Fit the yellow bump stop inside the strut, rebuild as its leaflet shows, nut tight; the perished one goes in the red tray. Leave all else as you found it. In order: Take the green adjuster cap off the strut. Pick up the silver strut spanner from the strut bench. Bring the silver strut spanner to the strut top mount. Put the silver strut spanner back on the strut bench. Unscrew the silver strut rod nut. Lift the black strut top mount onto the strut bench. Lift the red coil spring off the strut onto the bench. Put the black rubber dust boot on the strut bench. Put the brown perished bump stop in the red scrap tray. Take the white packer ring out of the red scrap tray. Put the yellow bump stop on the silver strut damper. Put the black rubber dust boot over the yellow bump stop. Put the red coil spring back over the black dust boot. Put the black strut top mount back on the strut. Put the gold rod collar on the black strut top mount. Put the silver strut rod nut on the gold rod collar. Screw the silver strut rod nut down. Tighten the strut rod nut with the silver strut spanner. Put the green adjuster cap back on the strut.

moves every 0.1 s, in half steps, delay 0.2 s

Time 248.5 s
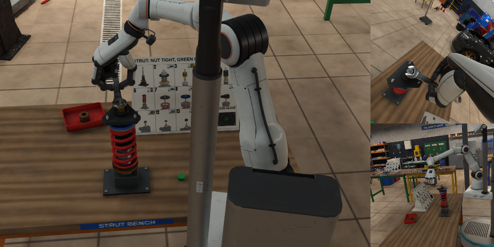C539 R446708551507600498402507483003t524548655i526583657m509563594r486559584l470557577e530623478

R508498502500506500500
R508498502502506500500
R502496498500500500500
hold
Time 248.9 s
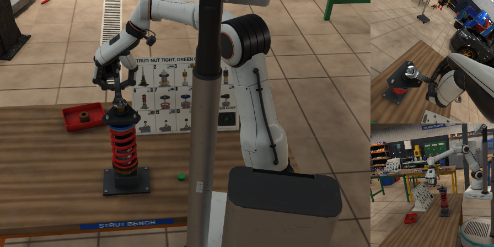C539 R447708551507600498401507487003t524548655i526583657m509563594r486559584l470557577e531622477

hold
hold
hold
Rt501505498i501493497m500500498r499501498l500501498
R502498500502500498500
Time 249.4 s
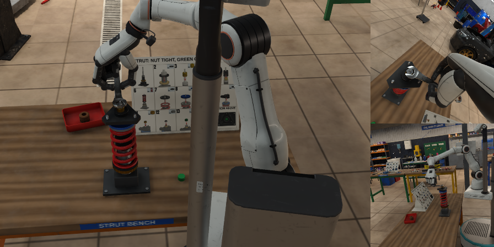C539 R446708551507600498401507487003t524548655i526583657m509563594r486559584l470557577e531622477

R500498500503500495500m500501497r500501497l500501497
R500496500504500491500t501505497i502492497m500501497r500501497l500501498
R500496500504500489500
R498498500503498486500
R498500500503498486500
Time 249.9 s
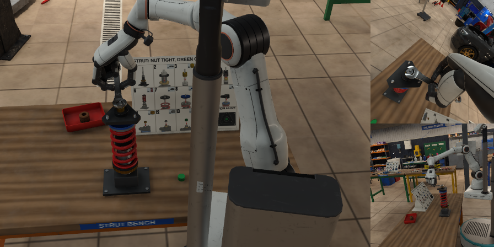C539 R446708551511599499401511487004t524548656i526582657m509564591r486560581l469559574e530622477

R498498500502498490500
R500496500
R502498500502500498500
hold
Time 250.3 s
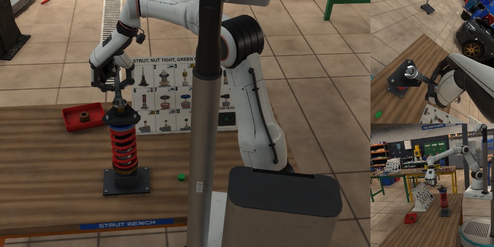C539 R446708551520598501403520487004t525547656i527581656m509564590r486560580l469559573e527624478

hold
R500498498500496500500
R498498498
R498498498500496500500
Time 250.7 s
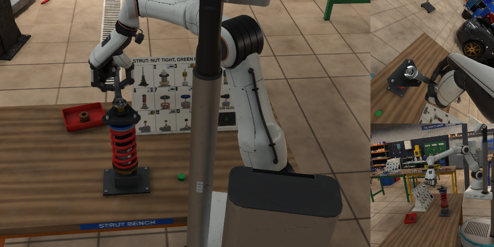C539 R446708551521598501403521487004t525547656i527581656m509564590r486560580l469559573e527624478

Rt500508496m500500499r500501499l500500499
hold
R502496498
hold
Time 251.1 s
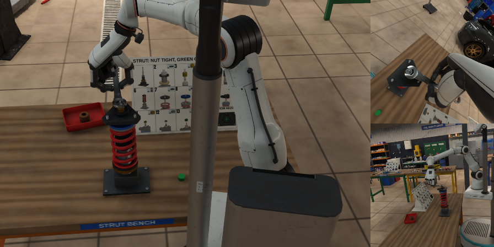C539 R445708551521598502403521484004t525547656i527581656m509564590r486560580l469559573e526624479

R499496504
R496498507
R496498509
R496498509
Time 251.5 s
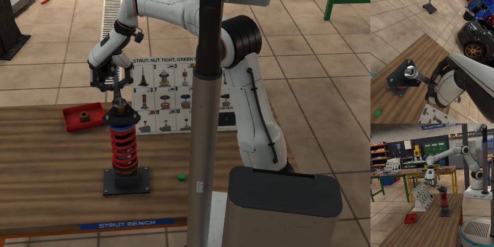C539 R445708552521598502403521485004t525547656i527581656m509564589r486561579l468559572e526624479

R499496506
hold
hold
R499498506
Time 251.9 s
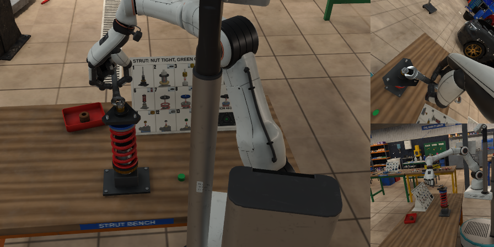C539 R444708554521598502403521484004t525547656i527581656m509564589r486561579l468559572e525626481

R495498515
R492500519i500495498
R492498517
R496498509
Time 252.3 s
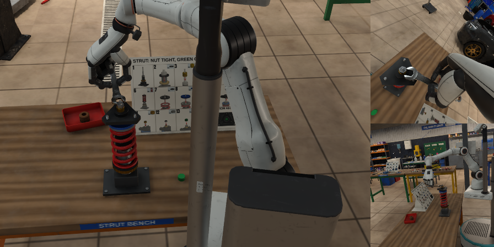C539 R443708556521598502403521485004t524547656i527581656m509564589r486561579l468559572e524627482

hold
hold
hold
hold
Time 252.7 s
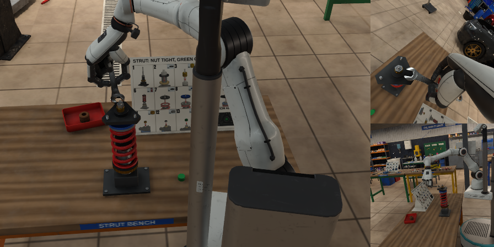C539 R442708558521598502403521484004t523547656i526581657m509564589r486561579l468559572e522628485

hold
R502480502
R503462507
R514442513500502502500
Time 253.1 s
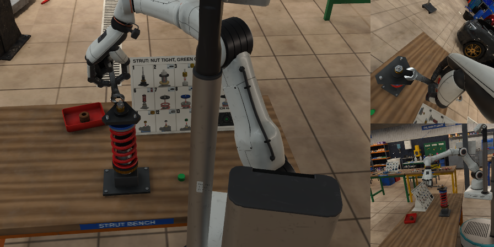C539 R442708558521598502403521484004t523547656i526581657m509564589r486561579l468559572e522628485

R531438517
R565454520500506502500
R594484520497508504500
R612502519497508505500
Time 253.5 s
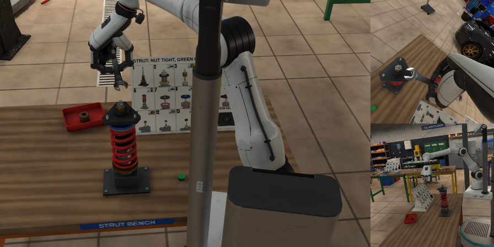C539 R447697561519598502403519486004t523547656i526581657m509564589r486561579l468559572e524628485

R612508519497508504500
R612510519497508504500
R608512520498508502500
R612516523498508502500
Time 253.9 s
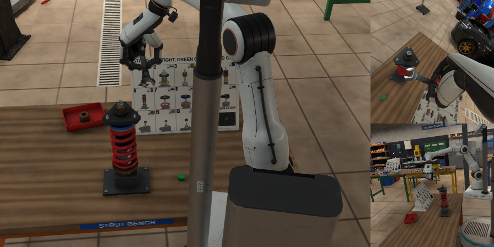C539 R470698566515599499402515491004t523547656i526581657m509564589r486561579l468559572e534623481

R608518522498506502500t503508496
R610522523498504500500
R608524522498504500500
R608524522498504500500
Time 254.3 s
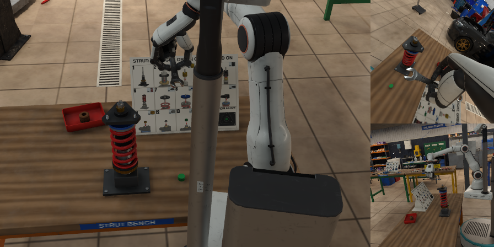C539 R493702571512599497401512497004t524547656i526581657m509564589r486561579l468559572e542621479

R604522522500504500500
R601524523500504500500
R604528522498504500500
R601528523498504500500
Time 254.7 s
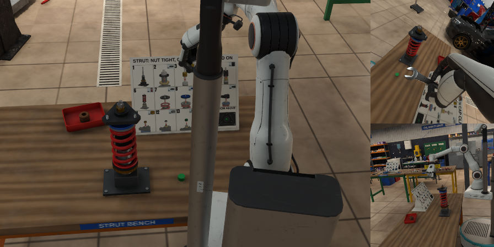C539 R516707576510599496401510500004t524547656i526581657m509564589r486561579l468559572e548622482

R603526524498506500500
R603524524500504500500
R603524524500504500500
R605528524500504500500
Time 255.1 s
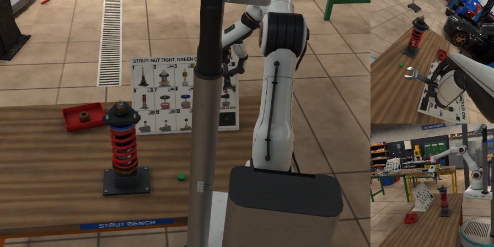C539 R538714581509599494400509503004t525547656i526581657m509564589r486561579l468559572e555625488

R599532527498504500500
R595540534498504500500
R587550543500504500500
R572560548
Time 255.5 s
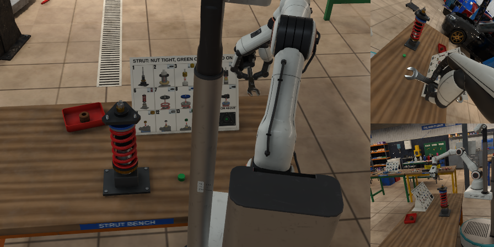C539 R560721587507600493400507506004t525547656i526581657m509564589r486561579l468559572e563630496

R557570551
R542582554
R529590555
R517594555502500498500
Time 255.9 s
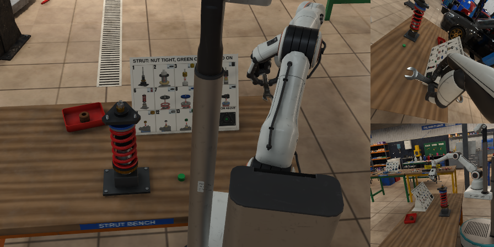C539 R575735598506600492400506507004t525547656i526581657m509564589r486561579l468559572e572644509

R505594554
R495598552
R490598549
R487594544
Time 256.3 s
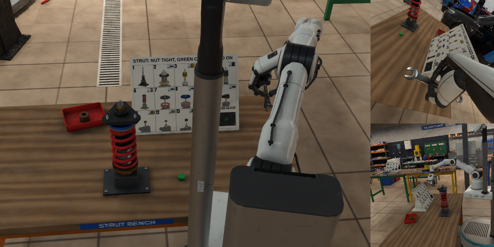C539 R579755609506599491400506508004t525547656i526581657m509564589r486561579l468559572e577663521

R486588540
R481578525
R474568509
R479550502
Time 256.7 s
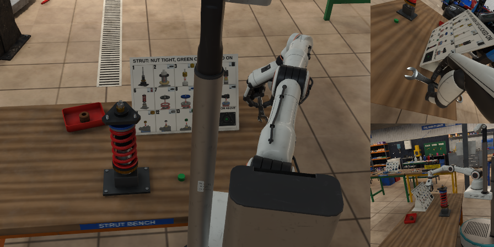C539 R577776618506599492401507508004t525547656i526581657m509564589r486561579l468559572e577686529

R487536501
R496530501
R496528499t501506497i501496498
R500514500t500502499i500499499
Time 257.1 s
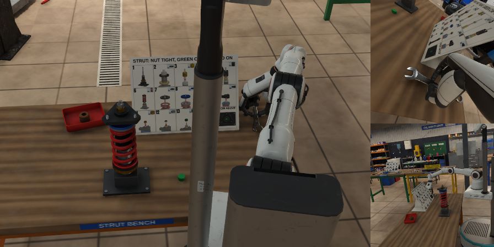C539 R574787619506600492401507507004t525547656i526581657m509564589r486561579l468559572e576692531

R500502500t500499500i500501500
Rt500498500i500501500
Rt500497500i500502500
Rt500497500i499503500
